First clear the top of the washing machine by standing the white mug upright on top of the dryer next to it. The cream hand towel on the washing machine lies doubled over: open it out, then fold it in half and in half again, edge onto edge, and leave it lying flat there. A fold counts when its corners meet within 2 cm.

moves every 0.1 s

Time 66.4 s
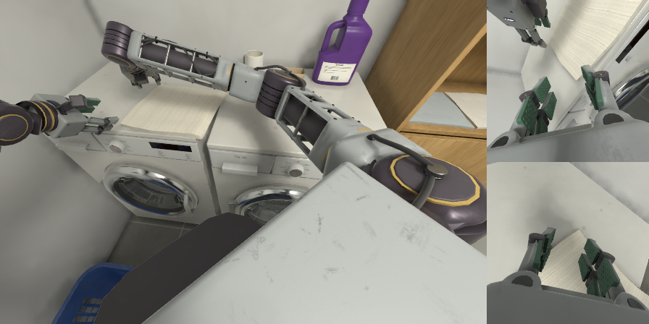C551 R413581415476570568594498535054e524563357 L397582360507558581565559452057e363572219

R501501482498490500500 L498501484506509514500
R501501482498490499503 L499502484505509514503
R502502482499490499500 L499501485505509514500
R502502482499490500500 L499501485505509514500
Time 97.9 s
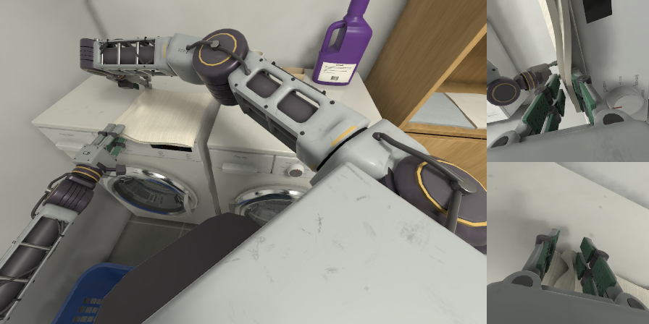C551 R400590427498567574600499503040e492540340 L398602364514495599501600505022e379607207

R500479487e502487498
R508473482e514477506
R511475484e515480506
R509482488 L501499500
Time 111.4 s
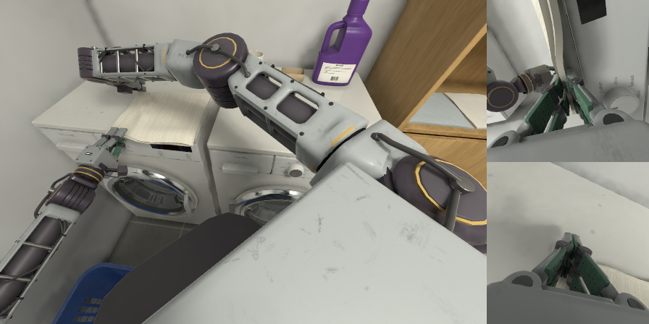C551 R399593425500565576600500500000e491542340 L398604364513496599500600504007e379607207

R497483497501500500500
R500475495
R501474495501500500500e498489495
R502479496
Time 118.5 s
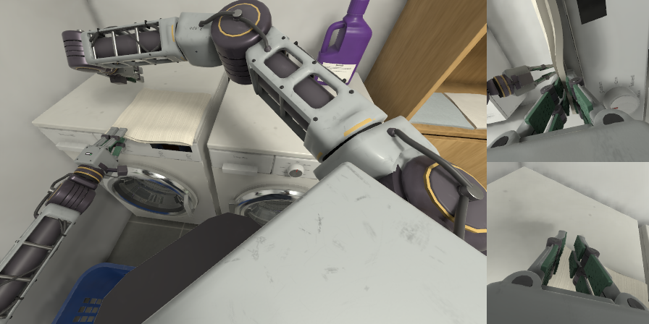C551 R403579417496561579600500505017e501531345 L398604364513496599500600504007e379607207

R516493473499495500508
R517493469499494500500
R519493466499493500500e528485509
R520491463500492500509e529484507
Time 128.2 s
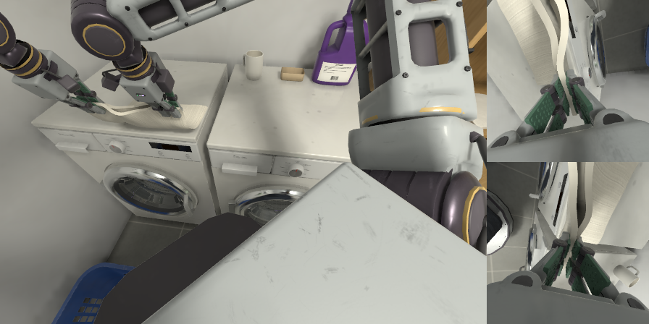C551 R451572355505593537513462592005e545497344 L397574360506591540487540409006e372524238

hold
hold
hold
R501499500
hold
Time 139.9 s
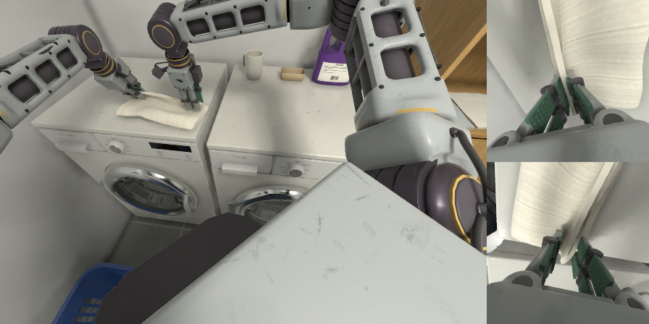C551 R457589391502598520514480597029e552515354 L404591404507586550488550414006e406542274

R501497506502500500500
R501498508503500499514
R501498508503500499500
R502498511504500499500
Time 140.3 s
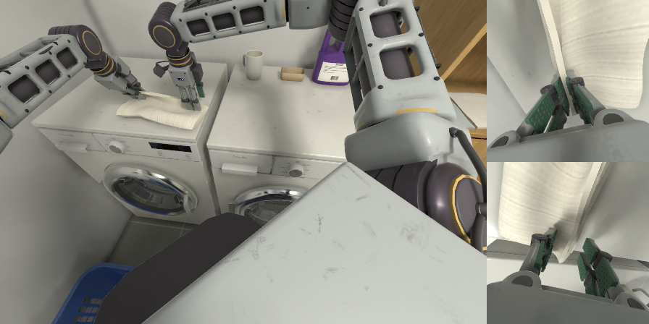C551 R458589395503597524514476596049e551515354 L404591404507586550488550414006e406542274

R503499515505500500500
R503500516505500500500e498510504
R503500515504500499500e497512505 Le508500504
R502502511503500499500
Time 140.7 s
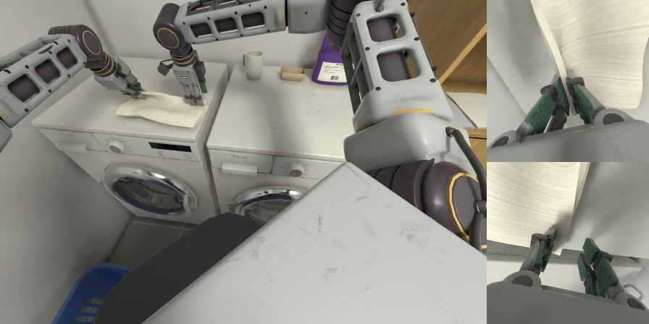C551 R459590402504595530513470594049e551518355 L404591404507587550488550414006e406541274

R500503505502500500500
R500502501501500500497
R500499499
R500490499500500500493
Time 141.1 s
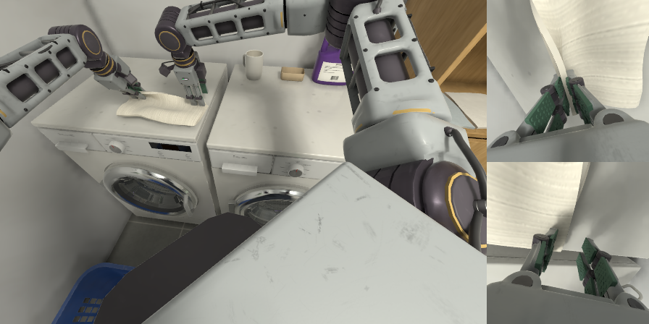C551 R459591403504595531513469594044e551518355 L404591404507586550488550414006e406541274

R500478498498500501500
R500472497
R500474498498500500500
R499482498
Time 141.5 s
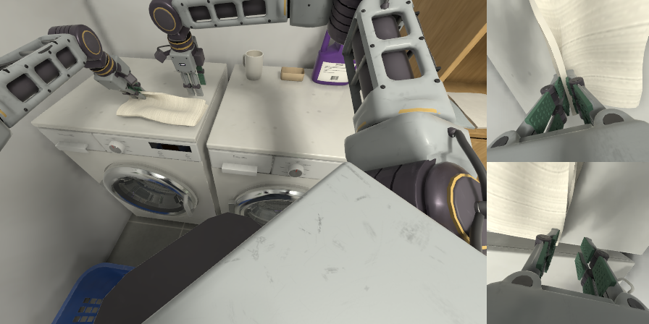C551 R459581403504596528514472595040e552516354 L404591404507586550488550414006e406541274

hold
R500497499
hold
hold
R500498498
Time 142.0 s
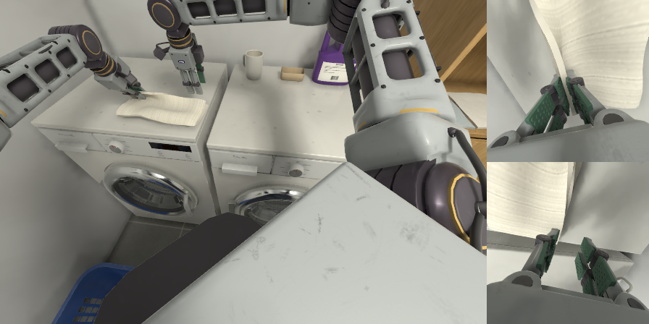C551 R459580403504596528513472595040e552516354 L404591404507586550488550414006e406541274

hold
R499498499500500500493
R494498500500499502500
R488499502499498505487e492502502
R478500505497498509500e489505503
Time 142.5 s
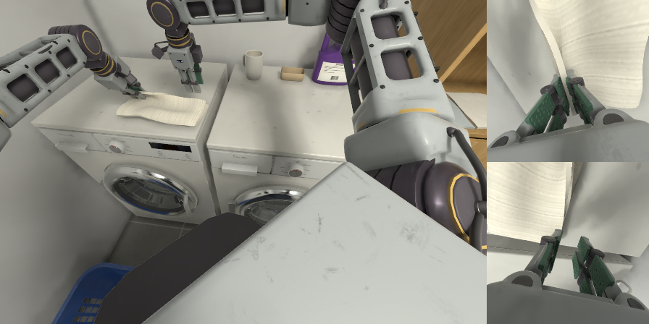C551 R456580404500596527513473595027e551516354 L404591404507586550488550414006e406541274

R470501508496497512494
R465501510496496514500
R463500510496495515494
R463500510496495516500
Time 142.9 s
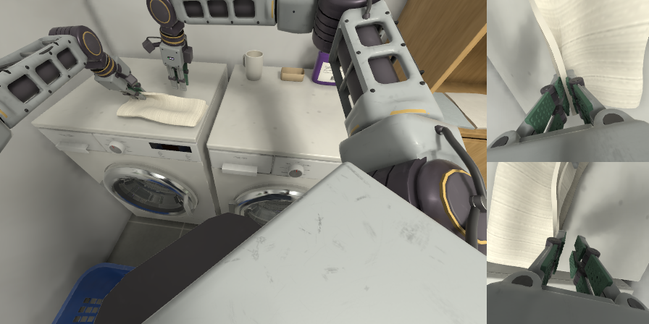C551 R442581409480596520512482598015e546522356 L404592404507586550488550414006e406541274

R463500510497496516495e483517504
R463500510497496516500e481517503
R462499510496495516497e478521503
R463499511496495516500e475523503
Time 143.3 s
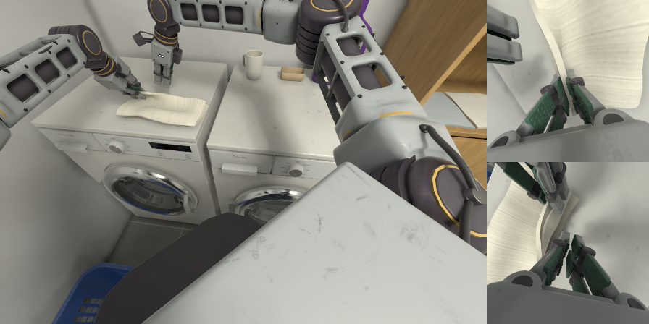C551 R426582414457590512508491599003e538529358 L404591404507586550488550414006e406541274

R463500510496496516495
R464500509497496516500
R467499509497496514500
R475498506498497511500
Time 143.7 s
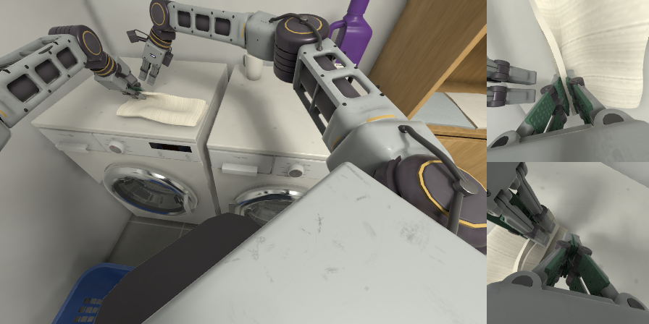C551 R410582419439579503503499600000e528538357 L404591404507586550488550414006e406541274

R484499503499499508500
R493499501
hold
hold
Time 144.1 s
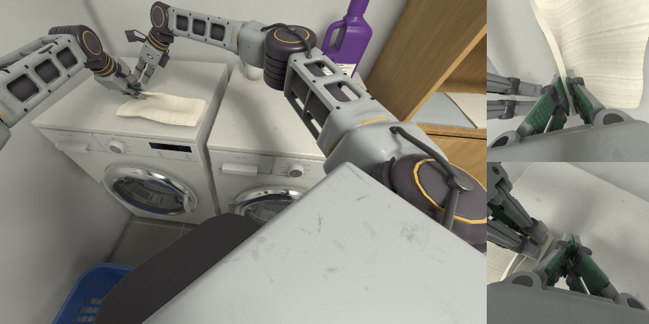C551 R406583421433574501502500600000e524542357 L404591404507586550488550414006e406541274

hold
R497503497
R494509495500499500500
R491513494
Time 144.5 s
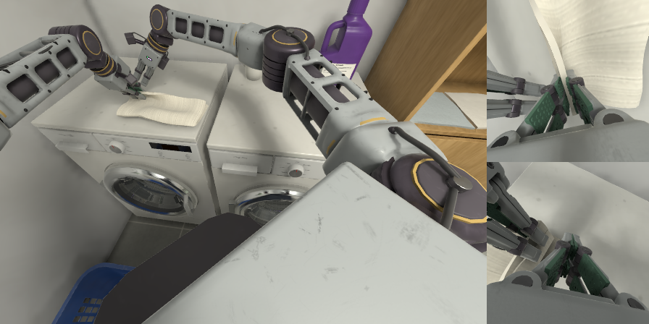C551 R404585420433574501501500600000e523543357 L404591404507586550488550414006e406541274

R492515495
R495514496
R498512496e492507497
R500508498e493503497
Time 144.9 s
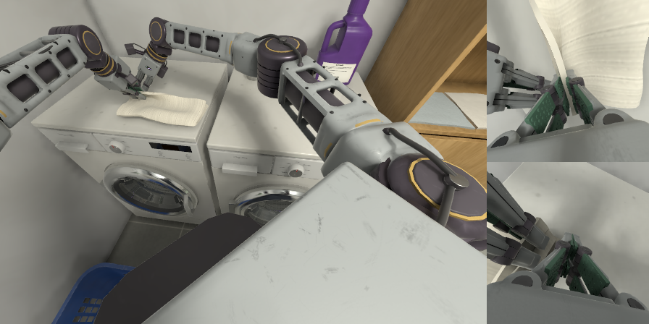C551 R402592419433574501501500600000e521546356 L404591404507586550488550414006e406541274

R501506498e493506498
R501503498e493506498
hold
hold
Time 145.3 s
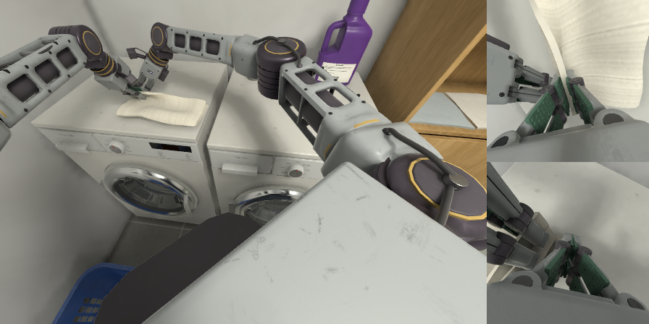C551 R402594419433574501501500600000e521547356 L404591404507586550488550414006e406541274

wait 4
R500500498
R500501498
R500502498
hold
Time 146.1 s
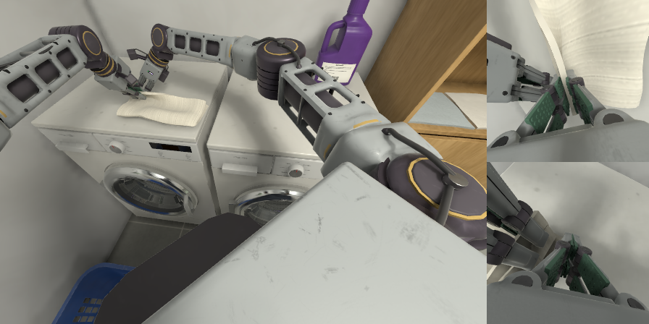C551 R402595419433574501501500600000e520547356 L404591404507586550488550414006e406541274

hold
hold
R501499497
R501500497
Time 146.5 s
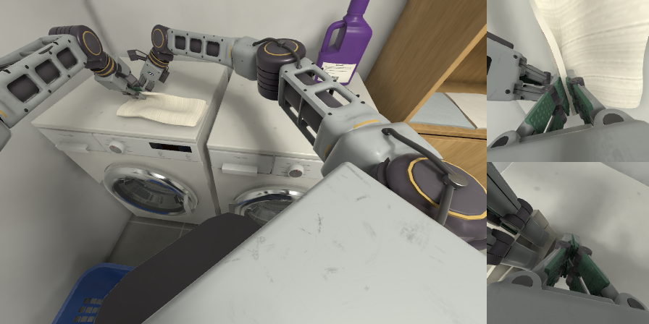C551 R402596419433574501501500600000e520547356 L404591404507586550488550414006e406541274

R501501498
R500501498
R500501498
hold
hold
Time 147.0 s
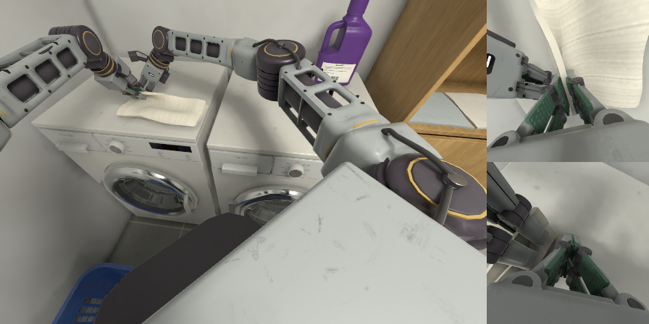C551 R402596419433574501501500600000e520548356 L404591404507586550488550414006e406541274

L500499500
L501500502502500499500
L501500503503500499500
L500499503503500500500
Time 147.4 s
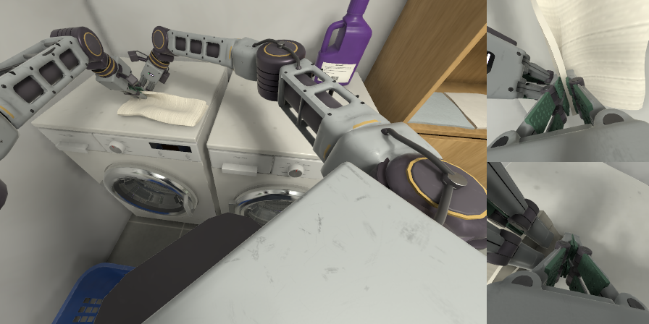C551 R402596419433574501501500600000e520548356 L404592406508585552489552416006e408542275

L501499503503500500500
L501499502
hold
L500499498501500500500
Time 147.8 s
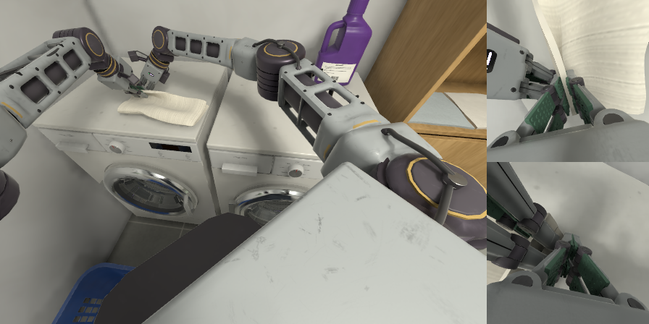C551 R402596419433574501501500600000e520548356 L404592408508584553488554417006e410543276

hold
hold
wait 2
R503495499 L501498496
R507488499500501500500 L501498495
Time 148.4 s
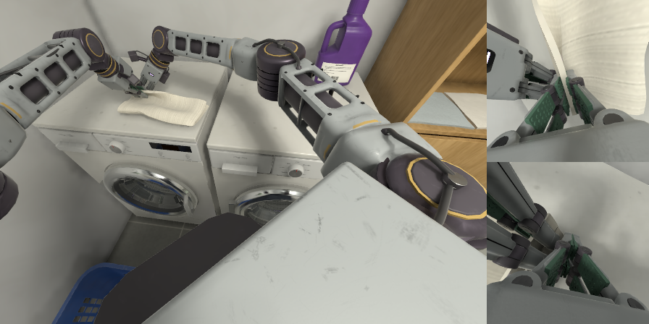C551 R402596419433575501501500600000e521548356 L404592408508584554489554417006e410543276

R512479500500501500500 L500498495501500500500
R516473501500501499510 L501498494
R518470501500501499508 L501498493
R520472498500501498516 L500497494501500500507
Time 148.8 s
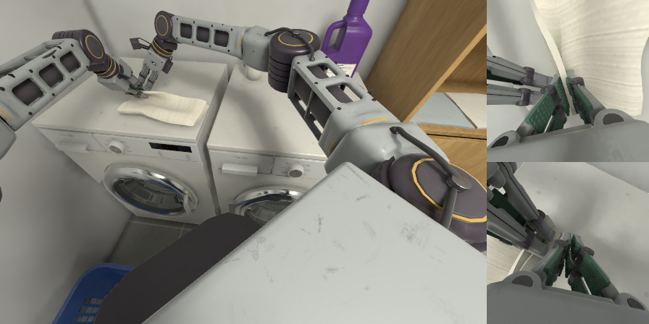C551 R409586420434575502503500600006e528543358 L404592407508584554488554417006e406543274

R528473492500501496500e523481502
R536474486499502495521 L500498497501500500516
R540474482499502494500
R540477480499502493515 L501497498501500500515
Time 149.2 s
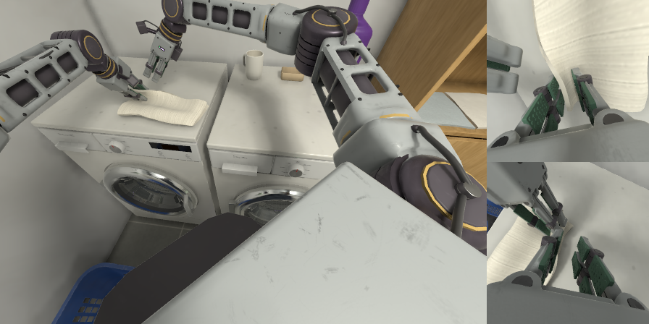C551 R423575415439579504506500600028e544534359 L404592406508583555489555417024e404542273

R535482479499502493500 L501496500
R530488479499502492513e520488497 L500495501501500500516
R527491480499501492500e516488496 L501495502502500500500
R525490480499501493500 L501495503503500499500
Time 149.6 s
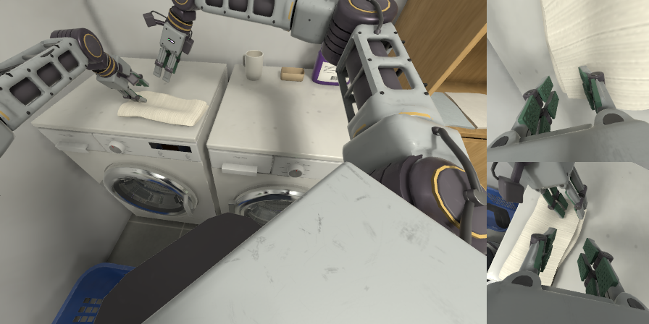C551 R437569407448585505509500600050e557528357 L404590408508582556489557418048e406542274

R520493485499501494500 L502496506504500499500
R513495490499501495500 L502497511506500500500
R506498494 L503499514507500499500
L502501514507500499500
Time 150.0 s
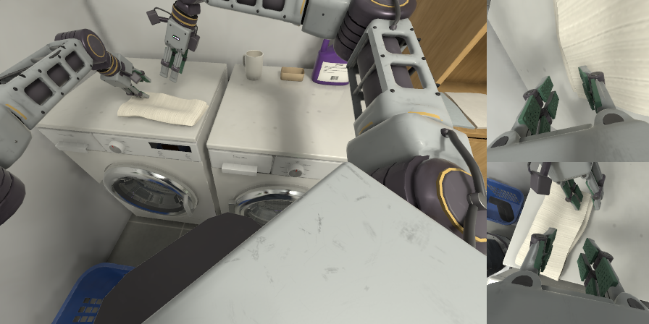C551 R443567402453588505511500599050e561526356 L405590414509578562489563423048e412545277

L502502509506500499500
L503504502504500500500e531509509
L501504498e522506506
Le505504501
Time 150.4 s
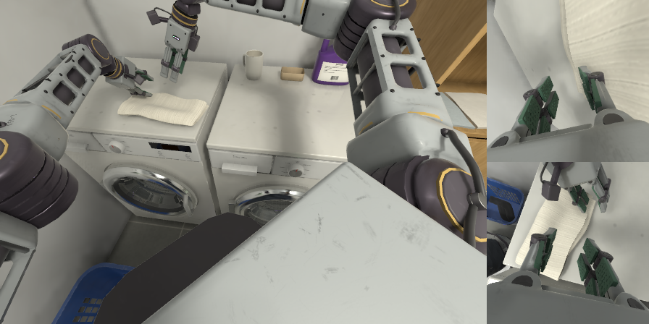C551 R443568402453588505511500599050e561526356 L405592418510574567489567427048e425548281

L500496495e482500495
L500490492e467495490
R499498499 L499480488e462488487
L499472485e468485487
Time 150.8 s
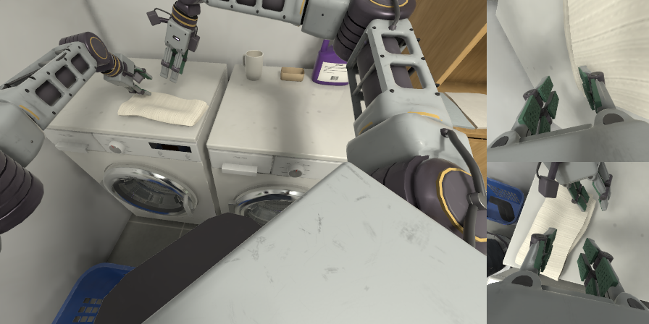C551 R443568402453588505511500599050e561526356 L405588416509574567489567427048e413545277

L500471486e480485489
L500476488
L500486492
hold
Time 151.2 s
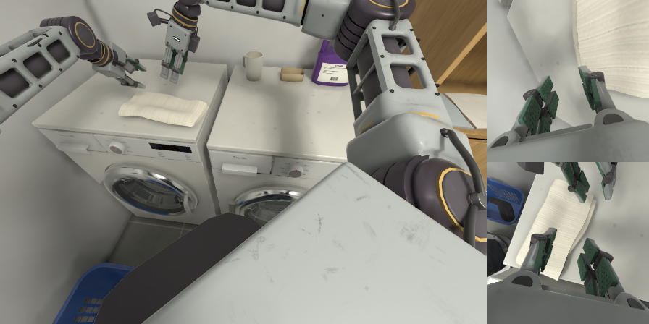C551 R443568402453588505511500599050e561526357 L405580413509574567489567427048e404540273

L500498497
hold
hold
hold
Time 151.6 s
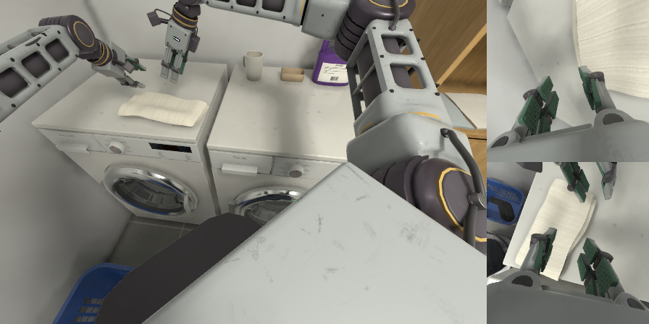C551 R443568402453588505511500599050e561526356 L405579413510574567490567427048e404540273

R492501505501499503483 L499498490497500500483
R482504513501498506467 L497500481493500501467
R471508520501498508500 L493501472488499502500
R463510525501498511460 L492502466484500502468
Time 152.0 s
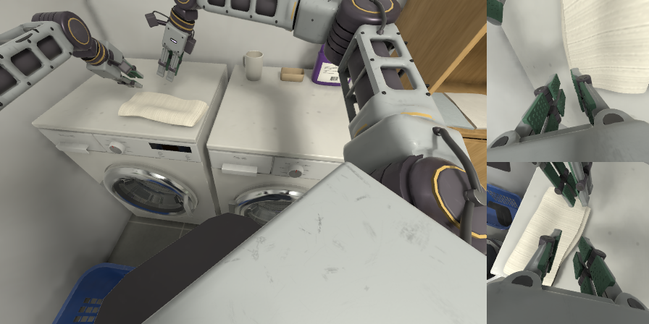C551 R436570408447584504509500600024e555530358 L403580406508581559489559420015e401537271

R461512528502498513500e465520505 L491502463483500502500
R461512528502498513500e461521503 L492503463483500503500e503492500
R463513525502498510500e455521501 L492506464483500503500
R465515522502499507500 L494509466484500502500
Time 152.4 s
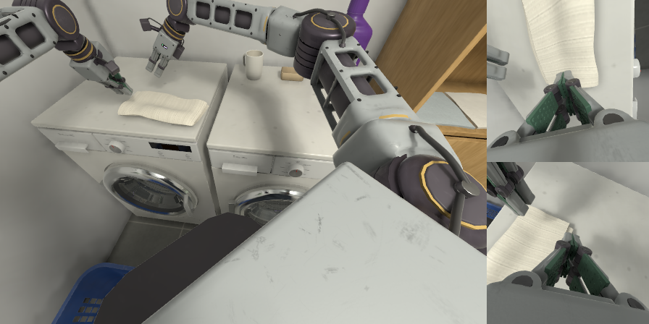C551 R419576421433575503505500600000e539537359 L399582391505593537487538408000e398532268

R468516517 L496515470487500501500
R472518513501501502500 L497517474489500501500
R477518509 L497518479490500501500
R482520505 L499519485492500501500
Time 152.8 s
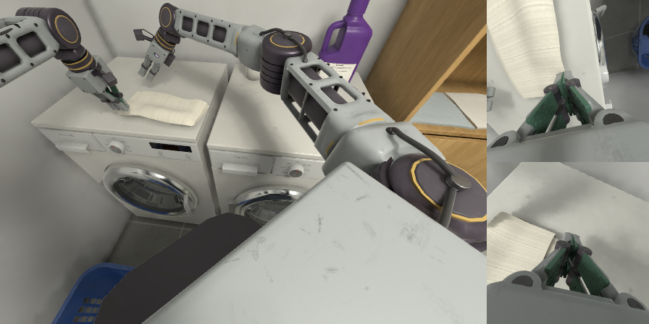C551 R407585428431572503505500600000e521544356 L398589381503598521487521403000e396533267

R488519501 L501520491495500501500
R492518498 L501519496
R496514497 L500514499499500500500
R497509496 L500509500
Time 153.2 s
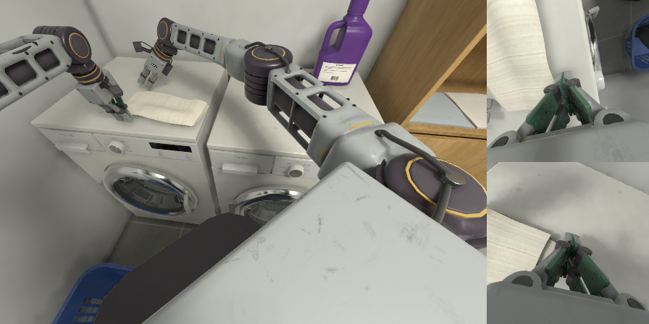C551 R403593429431572504505500600000e513549353 L398598379502599516487516402000e397537268

R499504495 L501504500
L500500500
R501498495 L500498500501500500500
R501497495 L500498500
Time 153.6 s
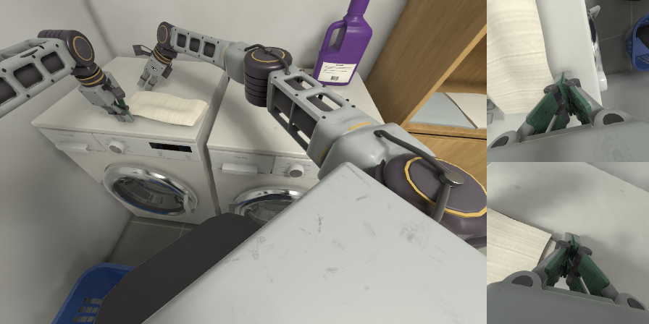C551 R402595428431572504505500600000e513550354 L398599380502599516487517402000e398538269

R501497495 L500499500501500500500
R501498496
hold
R501498497 L501498498
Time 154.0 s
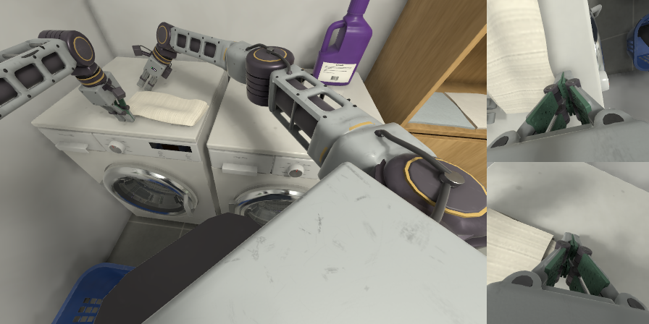C551 R402595428431572504505500600000e514550354 L398599381502598517487517402000e399539269

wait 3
R501498497
hold
R502498496
hold
hold
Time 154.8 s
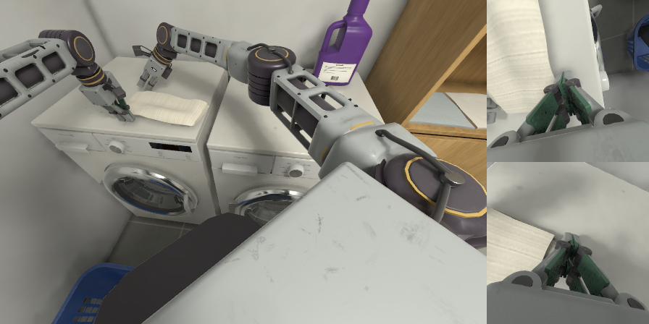C551 R402595427431572504505500600000e515550354 L398599381502598517487517402000e399538269

R501498497
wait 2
R501498496
R500498495
R500498494
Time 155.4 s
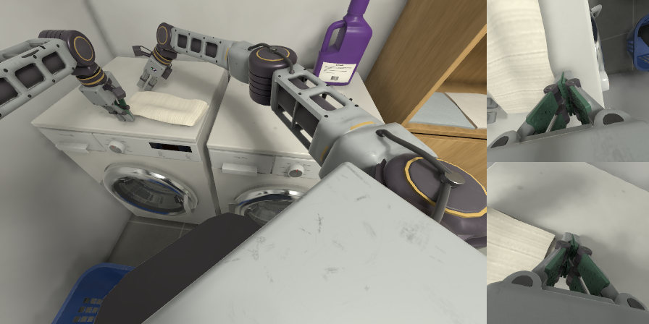C551 R402595427431572504505500600000e516550355 L398599381502598517487517402000e399538269

R500498494
R500498494
R500498494
R500498495
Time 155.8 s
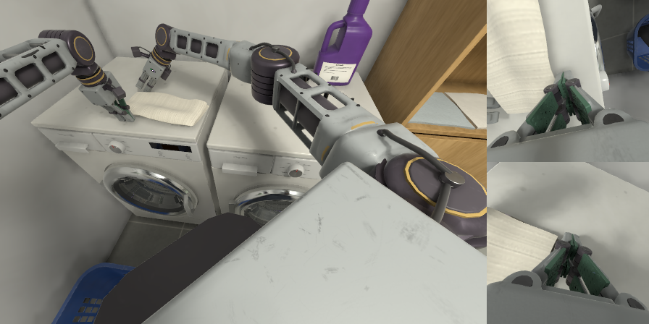C551 R402595425431572504505499600000e517550355 L398599381502598517487517402000e399538269

R500498496
hold
hold
R501497498
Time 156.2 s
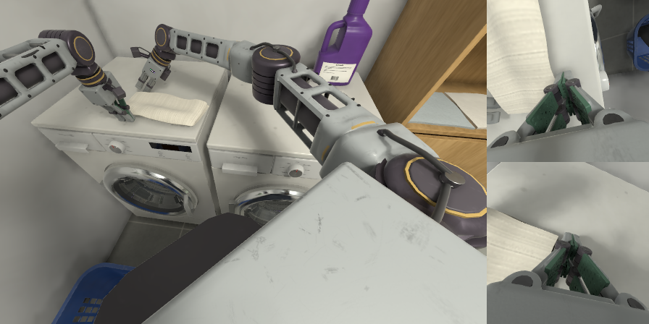C551 R402595425431572504505500600000e518550355 L398599381502598517487517402000e399538269

R502496499 L500497496
R503494501499499500500 L499496494
R505489503e488496495 L499490492e499495500
R508483503 L499484492500501500500e500492499
